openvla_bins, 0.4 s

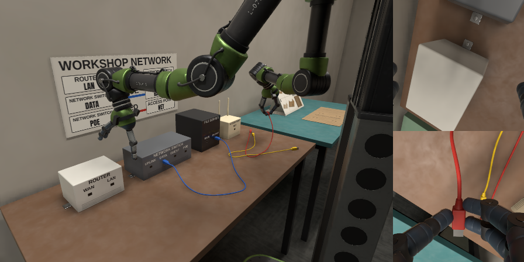R 394 -104 1284, 5 89 46, -100 6 -2, 10, tips 0 -14 144, 12 13 146, -12 13 146. L -279 52 834, -31 83 47, 84 47 -27, 126, tips 0 75 145, 12 -74 147, -12 -74 147. Base. Camera 514, 0 -94 -35

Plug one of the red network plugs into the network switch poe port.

94 118 74 136 88 114 0 128 128 128 128 128 128 128 128 128 128 128 128 128 128 128 255 128 128 128 128 128 128 128 128 128 128 128 128
